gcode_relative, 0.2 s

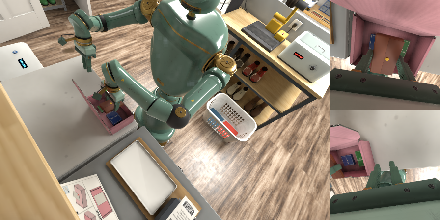R 477 -221 144, 21 24 -95, 2 -97 -24, 22. L 487 4 113, 12 1 -99, 1 -100 -1, 57. Base. Camera 672 372 785, -47 -24 -85, -72 66 22

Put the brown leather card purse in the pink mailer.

T2 G91 G1 X3.0 Y-15.8 Z-25.1 A0.3 B2.8 C-0.7 S51.0
